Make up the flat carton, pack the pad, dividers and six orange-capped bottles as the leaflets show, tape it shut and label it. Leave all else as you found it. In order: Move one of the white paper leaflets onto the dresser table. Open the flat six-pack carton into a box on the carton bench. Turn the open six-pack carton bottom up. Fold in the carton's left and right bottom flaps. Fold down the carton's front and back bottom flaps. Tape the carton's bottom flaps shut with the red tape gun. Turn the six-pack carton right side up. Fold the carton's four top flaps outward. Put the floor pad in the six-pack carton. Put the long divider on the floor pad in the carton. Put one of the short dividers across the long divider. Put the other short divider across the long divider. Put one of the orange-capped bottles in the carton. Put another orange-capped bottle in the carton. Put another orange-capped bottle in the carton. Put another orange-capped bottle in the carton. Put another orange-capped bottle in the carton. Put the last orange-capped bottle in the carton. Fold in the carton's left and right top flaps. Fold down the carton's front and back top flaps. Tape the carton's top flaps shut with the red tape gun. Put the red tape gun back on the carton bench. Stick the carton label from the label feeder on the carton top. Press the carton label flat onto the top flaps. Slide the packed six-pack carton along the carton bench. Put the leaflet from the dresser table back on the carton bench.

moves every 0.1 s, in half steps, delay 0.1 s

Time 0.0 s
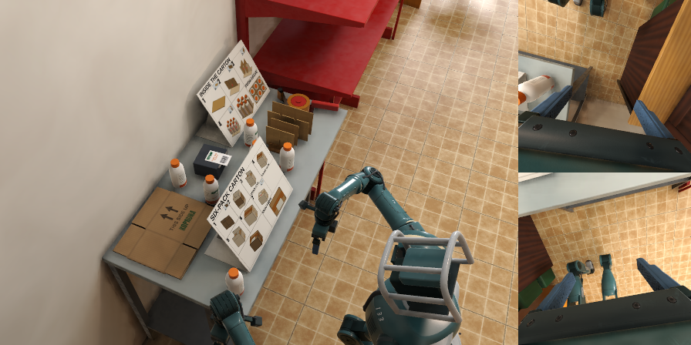C552 R550864462500600499538501592110e596843512 L473846370499600501461500408110e514823315

hold
E490499
E465497
E432495
E402493
E386491
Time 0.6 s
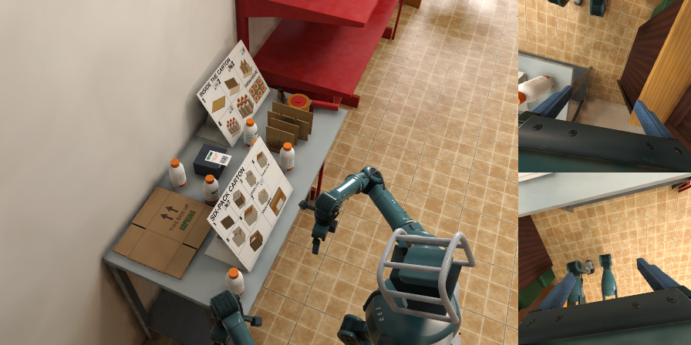C552 R550864462500600499538501592110e596843512 L473846370499600501461500408110e514823315

E390492
E413493
hold
hold
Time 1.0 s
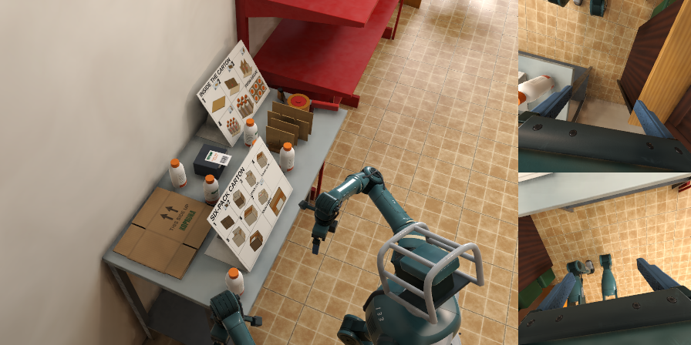C552 R550864462500600499538501592110e596843512 L473846370499600501461500408110e514823315

hold
hold
hold
hold
hold
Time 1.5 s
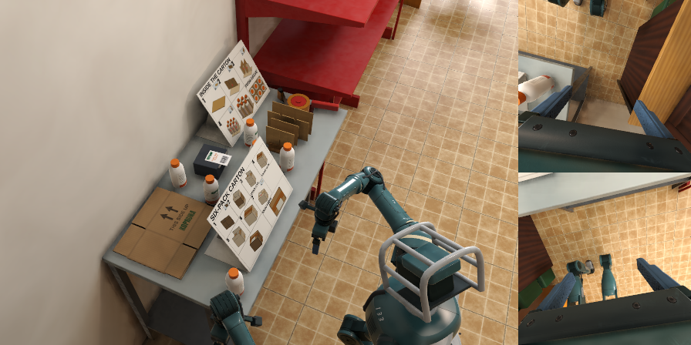C552 R550864462500600499538501592110e596843512 L473846370499600501461500408110e514823315

E502500
E516500
E541500
E572500
E602500
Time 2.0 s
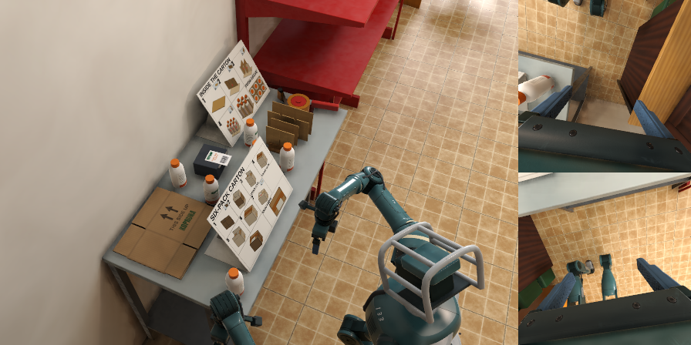C552 R550864462500600499538501592110e596843512 L473846370499600501461500408110e514823315

E628500
E648500
E661500
E666500
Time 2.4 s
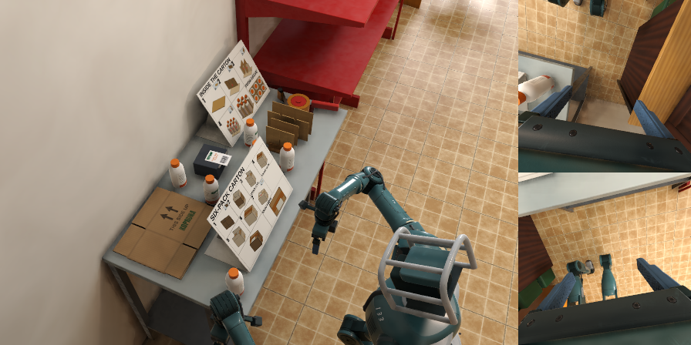C552 R550864462500600499538501592110e596843512 L473846370499600501461500408110e514823315

E663500
E651500
E632500
E607500
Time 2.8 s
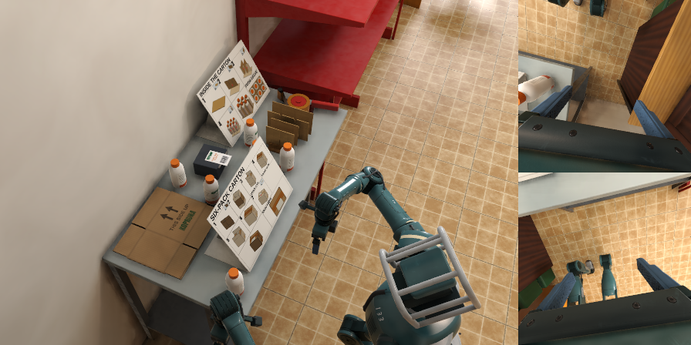C552 R550864462500600499538501592110e596843512 L473846370499600501461500408110e514823315

E576500
E545500
hold
hold
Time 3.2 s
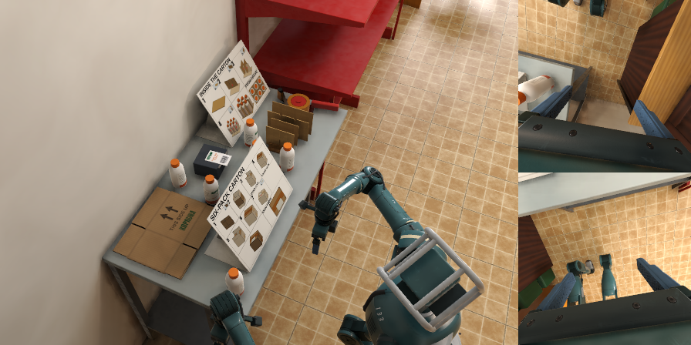C552 R550864462500600499538501592110e596843512 L473846370499600501461500408110e514823315

hold
hold
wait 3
R500494500e500494500 L500494500e500494500
R500484500e500484500 L500484500e500484500
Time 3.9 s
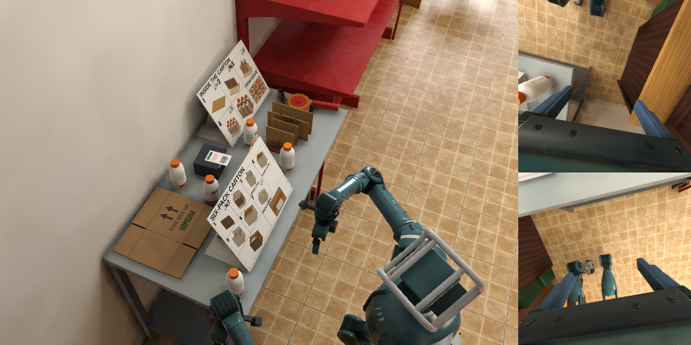C552 R550864462500600499538501592110e596843512 L473845370499600500461500408110e514823315

R500472500e500470500 L500470500e500470500
R500462500e500462500 L500462500e500462500
R500452500e498456499 L500454500e501456503
R500450500e497456498 L500450500e501456503
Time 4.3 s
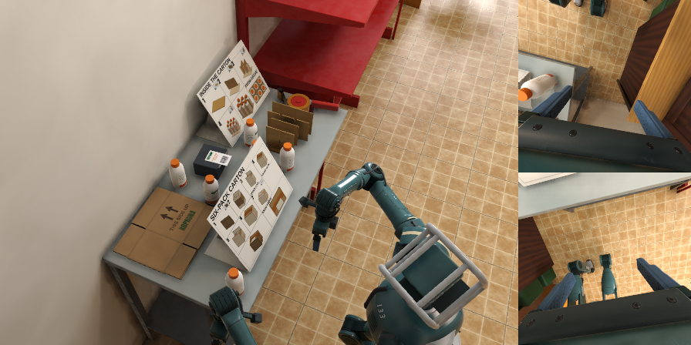C552 R550856462500600499538501592110e596836512 L473837370499600501461500408110e514816315

R500452500e498456499 L500450500e501456503
R500456500e500458500 L500456500e500458500
R500458500e500456500 L500458500e500458500
R500462500e500460500 L500462500e500460500
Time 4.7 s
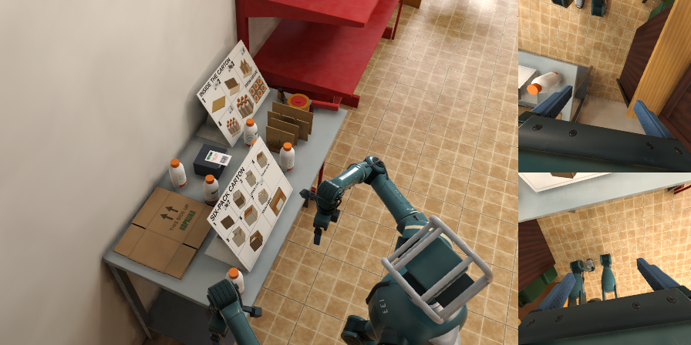C552 R550846462500600499538501592110e595826512 L473827370499600500461500408110e514806316

R500464500e500462500 L500462500e500462500
R500464500e500462500 L500464500e500462500
R500462500e500462500 L500464500e500462500
R500462500e500464500 L500464500e500462500
